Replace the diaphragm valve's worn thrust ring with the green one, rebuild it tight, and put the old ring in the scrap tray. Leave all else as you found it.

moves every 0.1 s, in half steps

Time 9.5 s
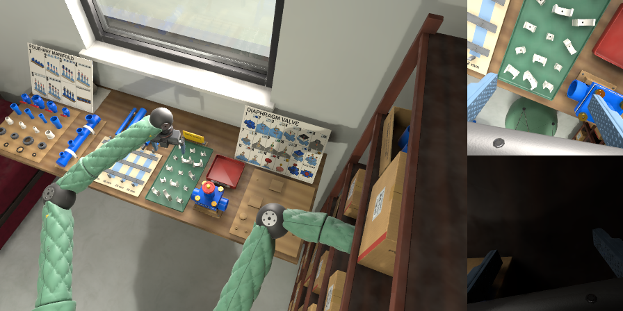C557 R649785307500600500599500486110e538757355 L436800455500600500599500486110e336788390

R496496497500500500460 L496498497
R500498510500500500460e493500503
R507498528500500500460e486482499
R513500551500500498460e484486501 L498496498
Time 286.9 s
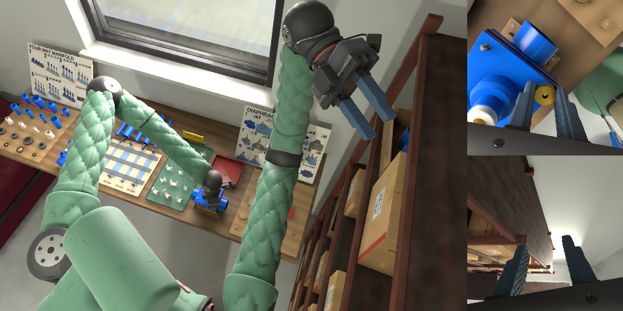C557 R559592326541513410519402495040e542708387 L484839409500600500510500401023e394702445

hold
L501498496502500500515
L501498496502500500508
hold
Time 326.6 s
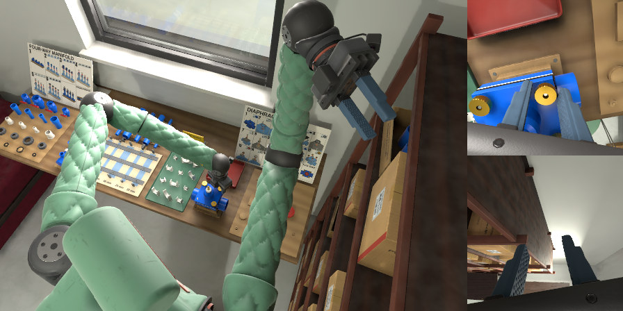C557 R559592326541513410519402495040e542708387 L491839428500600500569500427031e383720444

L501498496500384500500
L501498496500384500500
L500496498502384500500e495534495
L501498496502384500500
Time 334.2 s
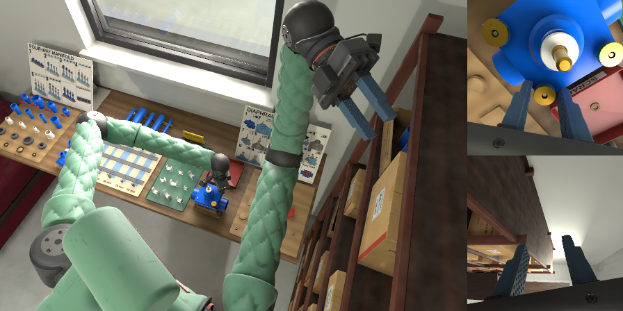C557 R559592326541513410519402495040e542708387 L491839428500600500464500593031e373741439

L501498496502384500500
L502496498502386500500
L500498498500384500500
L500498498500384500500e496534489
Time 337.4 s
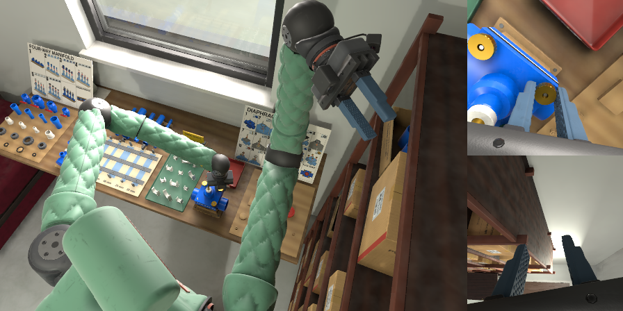C557 R559592326541513410519402495040e542708387 L491840428500600500600500501024e379727443

L500496498502616500500e523474507
L500496498500614500500
L500496498500614500500
L500496498500614500500e522476504
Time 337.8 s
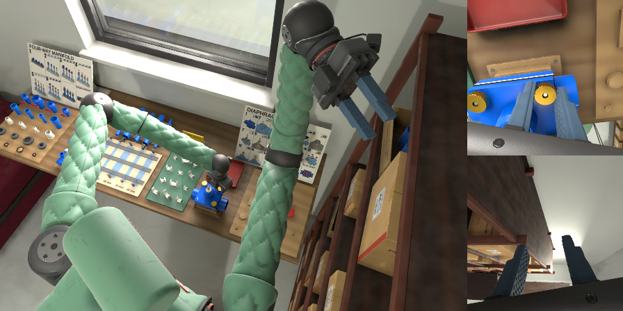C557 R559592326541513410519402495040e542708387 L491840428500600500567500426024e383721444

L500496498500612500500
L501496496502592500500
L501496496502546500500
L500496498500514500500
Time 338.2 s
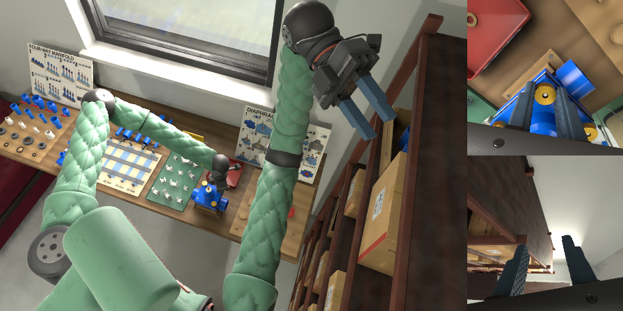C557 R559592326541513410519402495040e542708387 L491840428500600500521500402024e385717444

hold
hold
L501496496500500500515
L501496496500500500507
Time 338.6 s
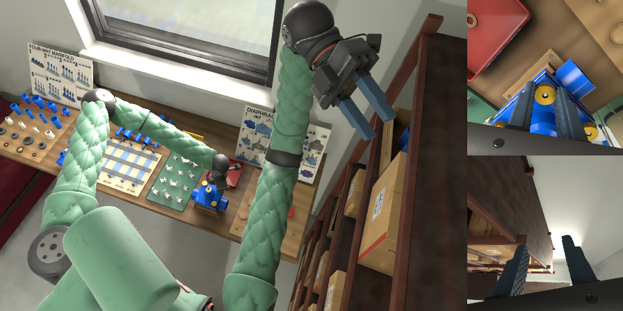C557 R559592326541513410519402495040e542708387 L491840428500600500521500402034e385717444

hold
hold
L500498498502498500500
L500498498502464500500
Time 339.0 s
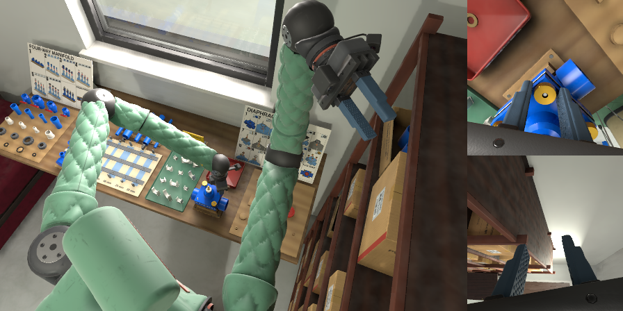C557 R559592326541513410519402495040e542708387 L491839428500600500524500403031e385717444

L501496496500420500500e498526498
L501498496500392500500
L502496498500388500500e494530497
L500498498500386500500
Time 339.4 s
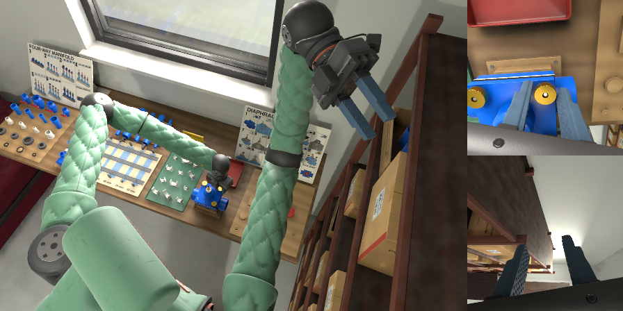C557 R559592326541513410519402495040e542708387 L491839428500600500585500447031e383721444

L500496498500384500500
L501498496500382500500e489532496
L501498496500382500500
L503496496500384500500
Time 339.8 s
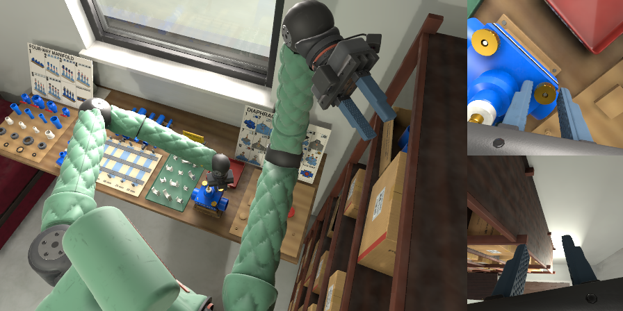C557 R559592326541513410519402495040e542708387 L491839428500600500595500530031e380727443

L498498498500384500500
L500498498502386500500e493530495
L501498496502386500500
L503496496502384500500
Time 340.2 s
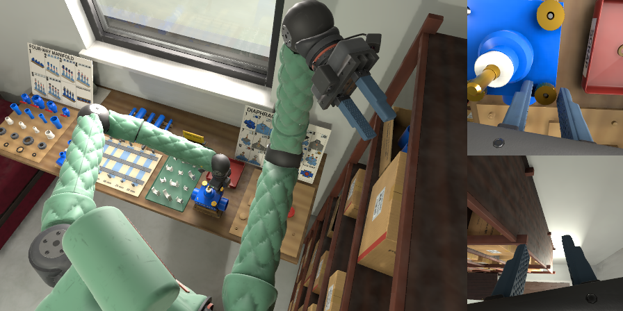C557 R559592326541513410519402495040e542708387 L491839428500600500541500591031e376733442

L500498498500382500500e489536492
L500498498500384498500
L501498496500384500500
L501496496500386500500e498534491
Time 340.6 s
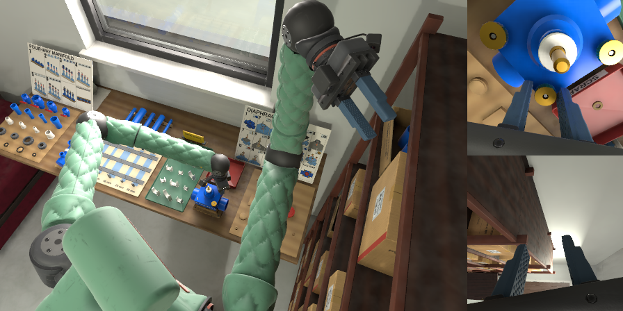C557 R559592326541513410519402495040e542708387 L491839428500600500467500594031e373740439

L500498498502386500500
L500498498502386500500
L501498496500384500500e496536489
L500498498500386500500
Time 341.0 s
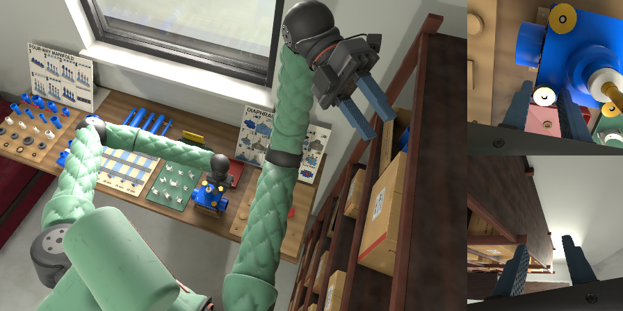C557 R559592326541513410519402495040e542708387 L491839428500600500407500538031e371747437

L500496498500386500500
L501498496500384500500e498536487
L501498496500384500500
L502498498500384500500
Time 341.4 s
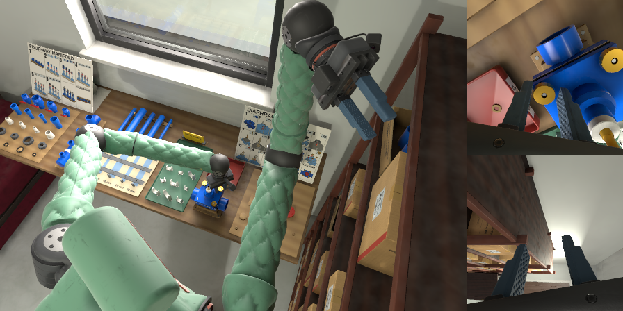C557 R559592326541513410519402495040e542708387 L491839428500600500416500446031e368754434

L500498498500412500484
L501496496500454500500
hold
hold
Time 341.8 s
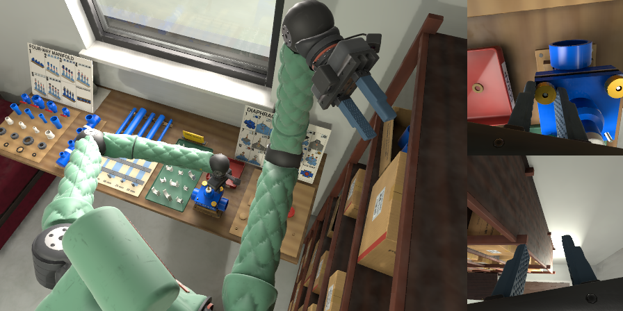C557 R559592326541513410519402495040e542708387 L491839428500600500436500423024e367758433

L501498496502526500500e513490507
L501498496502572500500
L500498498500604500500
L501498496500616500500e517468516
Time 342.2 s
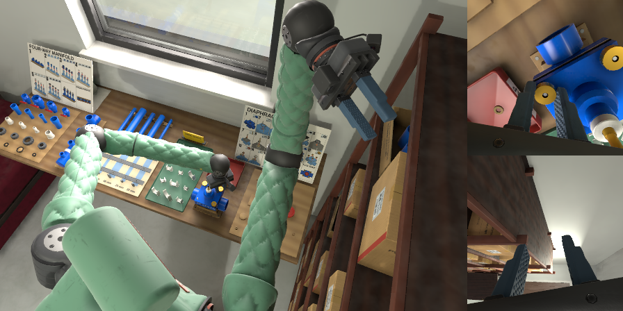C557 R559592326541513410519402495040e542708387 L491839428500600500405500467024e368754434

L501498496500616500500
L501498496500616500500
L499498496502616500500e518468514
L498498498500618500500
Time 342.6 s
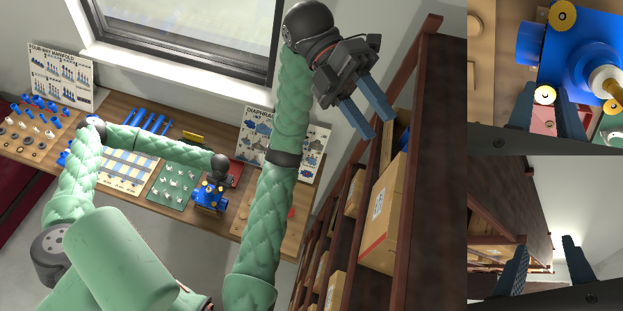C557 R559592326541513410519402495040e542708387 L491839428500600500414500551024e371747437

L498498498500618500500
L498498498500614500500e518474510
L498498498500616500500
L498498498500616500500e520470510
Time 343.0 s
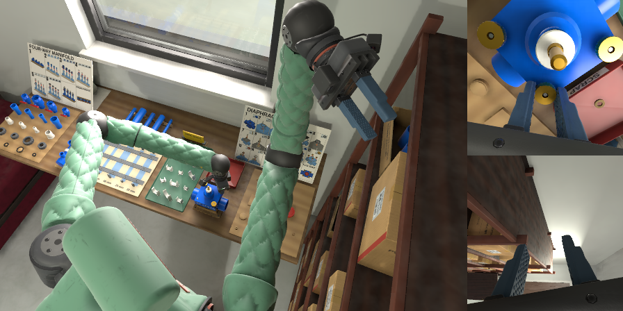C557 R559592326541513410519402495040e542708387 L491840428500600500482500598024e373740440

L498498498500616500500
L498496498502614500500
L498496498502616500500e523474508
L498498498502616500500
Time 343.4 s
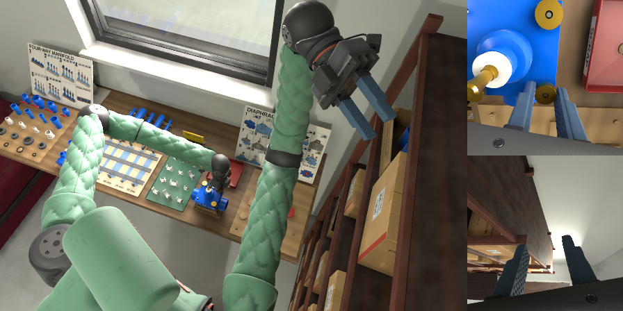C557 R559592326541513410519402495040e542708387 L491840428500600500562500579024e376733441

L498498498500616500500
L498496498502614500500e523476507
L498496498502614500500
L500498500502614500500e525474507
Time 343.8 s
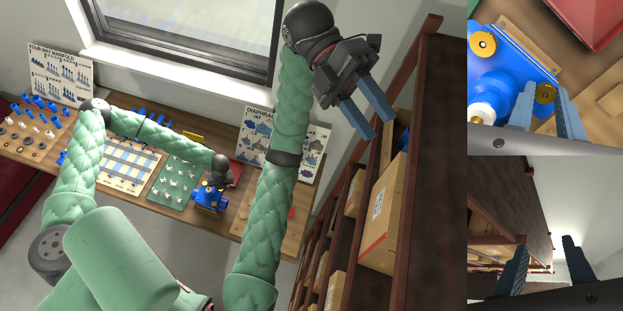C557 R559592326541513410519402495040e542708387 L491840428500600500600500505024e379727443

L500498500500616500500
L500496498500616500500
L500496498502616500500e524478505
L500496498502614500500
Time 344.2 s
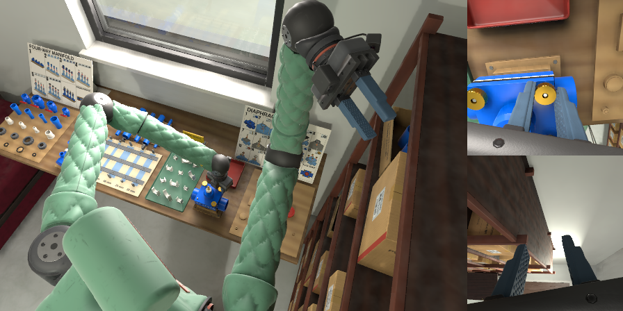C557 R559592326541513410519402495040e542708387 L491840428501600500571500429024e383721444

L500496498502614502500
L500496498500600502500e526484503
L500496498500560500500
hold
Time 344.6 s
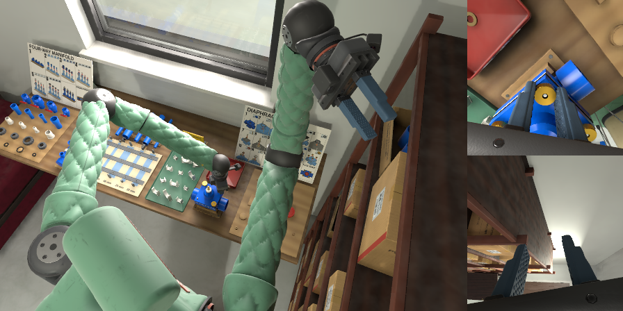C557 R559592326541513410519402495040e542708387 L491840428500600500522500402023e386716444

hold
L500496498500502500515
L500496498502502500508
hold
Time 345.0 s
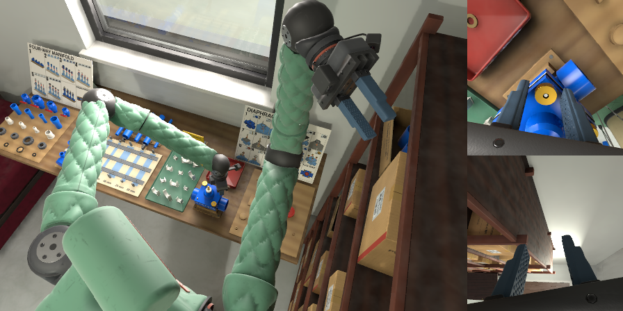C557 R559592326541513410519402495040e542708387 L491840428500600500521500402035e386716444

hold
hold
L500478498
L500452498
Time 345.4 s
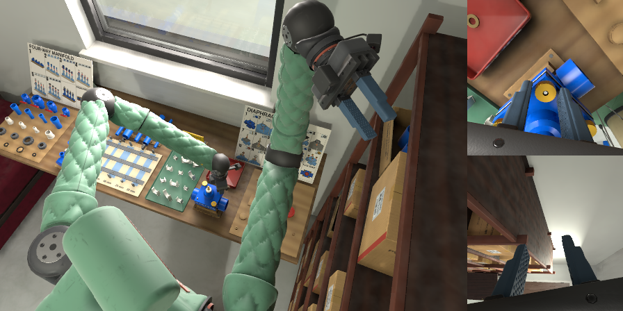C557 R559592327541513410519402495040e542708387 L491837428500600500521500402031e385715444

L506444491500492500500
L516454481500478500507
L537478464500454500500e538504503
L559498448500426500500
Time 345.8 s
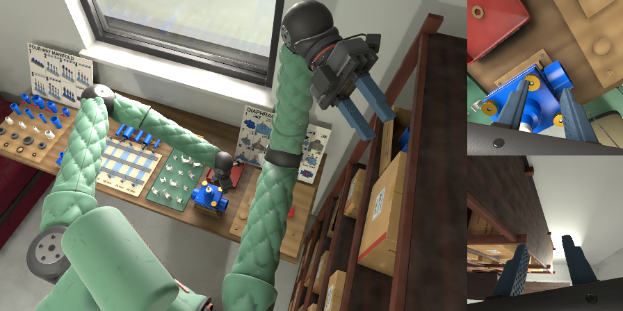C557 R558592326541513410519402495040e542708387 L496830423501600501544500410038e387712445

L569516438500410502500
L571526436498406500500
L571528436500404500500e574562494
L569530436500404500500e575562490
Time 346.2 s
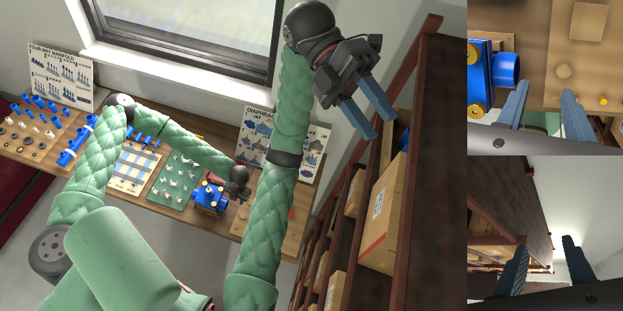C557 R559593327541513410519402495040e542708387 L511835410499600500591500459038e402722444

L570530434500404500500e576564486
L572532430500400498500
L574532433502400498500
L576532431502396500500
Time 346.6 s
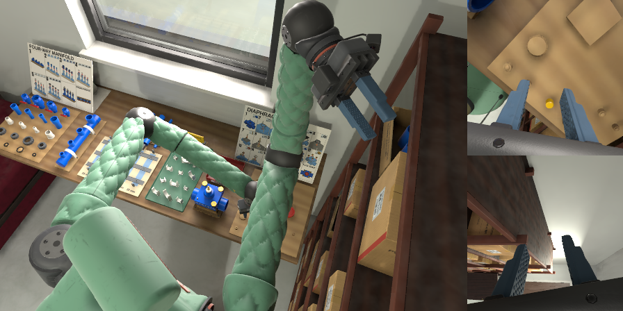C557 R559592326541513410519402495040e542708387 L526843396500600500595500531038e418736441

L576532431500396500500
L574532431500396498500
L572532434502400498500
L567534438502406498500e566574454
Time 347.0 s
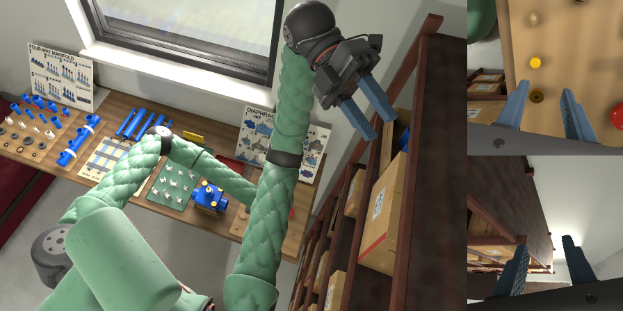C557 R559593326541513410519402495040e542708387 L542850382499600500548500588038e432753432

L548540454500432498500e548560460
L527542475500460498500
L508530491
L501512496500496500500
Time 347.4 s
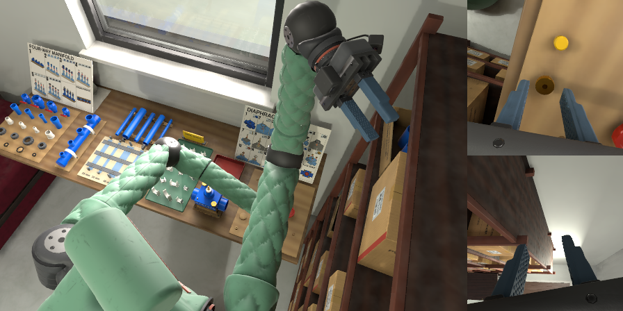C557 R559593326541513410519402495040e542708387 L548858377500600500524500597038e439762426

hold
hold
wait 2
L498504498
L500512498
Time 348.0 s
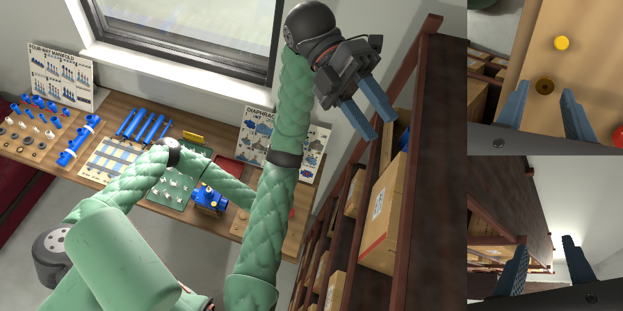C557 R559593326541513410519402495040e542708387 L548858377500600500524500597038e439763426

L500522498
L498524500
L498518500
L498506498500500498477
